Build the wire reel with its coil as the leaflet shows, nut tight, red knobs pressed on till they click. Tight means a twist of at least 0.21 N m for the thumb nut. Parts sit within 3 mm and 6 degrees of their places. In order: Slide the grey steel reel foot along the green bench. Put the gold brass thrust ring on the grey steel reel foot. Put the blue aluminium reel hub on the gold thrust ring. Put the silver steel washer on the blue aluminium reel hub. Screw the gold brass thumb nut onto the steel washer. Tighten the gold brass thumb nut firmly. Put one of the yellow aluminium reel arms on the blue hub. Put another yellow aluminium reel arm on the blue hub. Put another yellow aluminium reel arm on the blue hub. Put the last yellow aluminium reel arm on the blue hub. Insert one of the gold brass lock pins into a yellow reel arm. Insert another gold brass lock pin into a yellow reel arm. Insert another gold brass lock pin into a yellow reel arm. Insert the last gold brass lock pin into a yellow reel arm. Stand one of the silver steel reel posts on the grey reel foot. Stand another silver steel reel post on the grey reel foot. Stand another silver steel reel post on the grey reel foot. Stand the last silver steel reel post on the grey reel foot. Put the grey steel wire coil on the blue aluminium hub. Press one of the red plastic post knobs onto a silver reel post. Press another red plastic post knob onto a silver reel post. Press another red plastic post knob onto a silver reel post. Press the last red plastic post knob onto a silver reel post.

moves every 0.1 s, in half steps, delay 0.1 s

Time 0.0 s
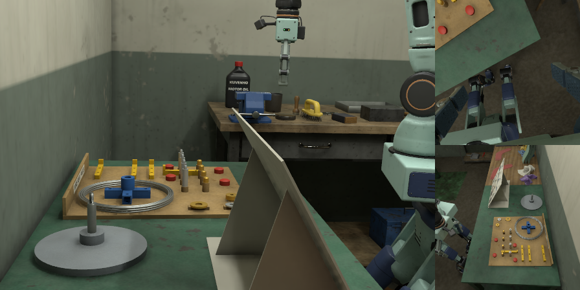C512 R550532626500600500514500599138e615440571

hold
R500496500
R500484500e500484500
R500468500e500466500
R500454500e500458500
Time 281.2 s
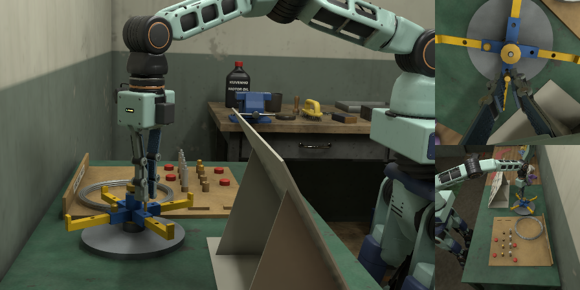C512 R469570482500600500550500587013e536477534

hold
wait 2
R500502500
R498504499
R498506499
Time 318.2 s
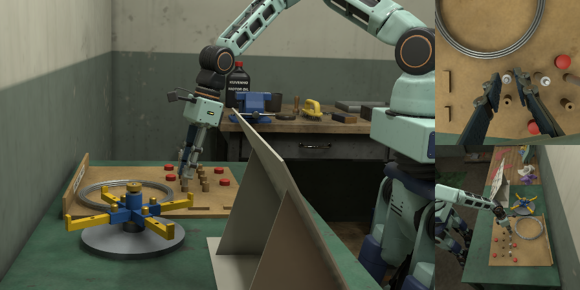C512 R484582564477597490459500591026e561459603

hold
hold
hold
hold
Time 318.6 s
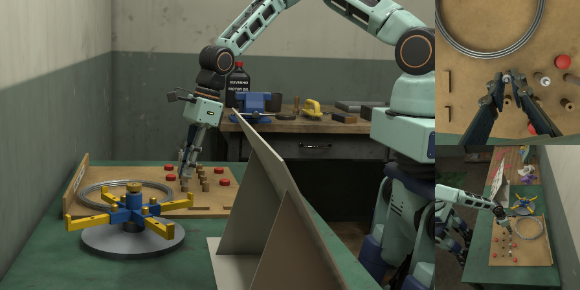C512 R484582564477597490459500591014e561459603

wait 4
R500494500
R500486500
R501476498
R499472496
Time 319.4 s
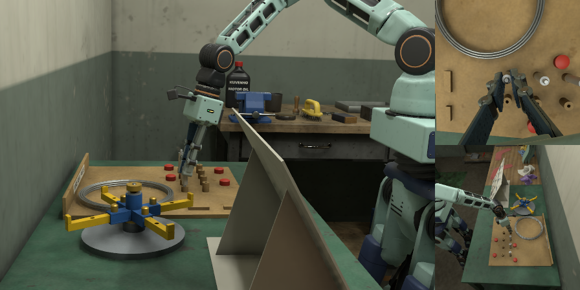C512 R484580564477597490459500591014e562458603

R497468490e508490501
R491466482
R488464468
R484466454
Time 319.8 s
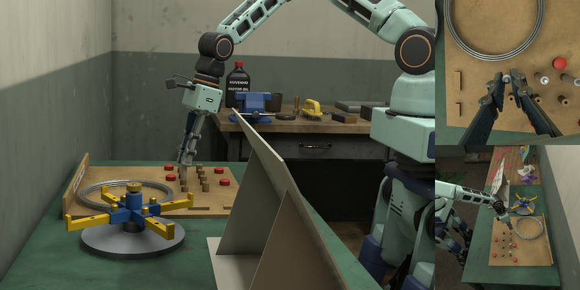C512 R483573561477597490459500591014e563455603

R480464447
R477464443
R478462442
R478462442e484496471
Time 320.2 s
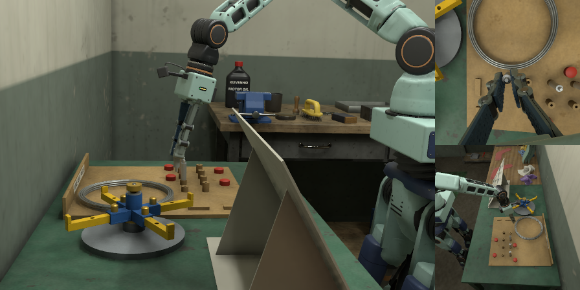C512 R479565549477597490459500591014e560453596

R478464442
R475468443
R470476441
R466486438
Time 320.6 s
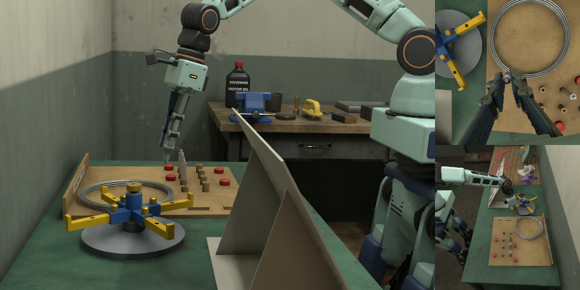C512 R473558537477597490459500591014e557452589

R464492439
R464492439
R464494439e467524459
R464494439
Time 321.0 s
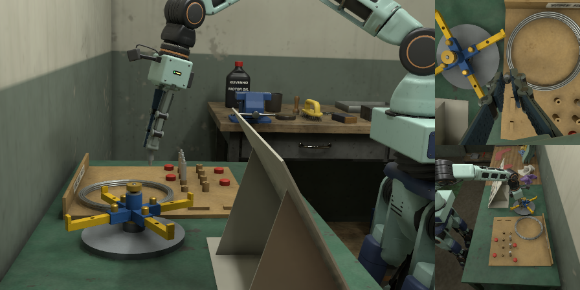C512 R466556523478597490459500591014e549455579

R464494439
R466494438
R466496438
R465496437
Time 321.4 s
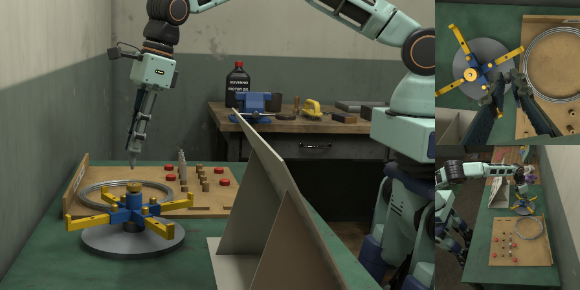C512 R459555512478597490459500591014e543461569

R465496437e476536447
R468496438
R473498436
R479502431
